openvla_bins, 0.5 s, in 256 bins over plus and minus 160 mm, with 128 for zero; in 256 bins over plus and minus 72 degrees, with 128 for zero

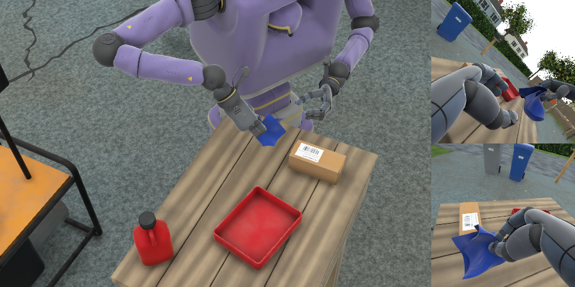R 119 -46 1559, 41 36 84, 40 76 -52, 2, tips 26 29 106, 26 47 106, 7 47 106. L 266 -106 1655, -91 36 -19, -40 -68 61, 40, tips 17 -13 105, 26 -68 106, 7 -68 106. Camera 2112, -6 -65 -75

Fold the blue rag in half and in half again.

128 128 128 128 128 128 0 128 128 128 128 128 128 128 128 128 128 128 128 128 128 128 123 128 128 128 128 128 128 128 128 128
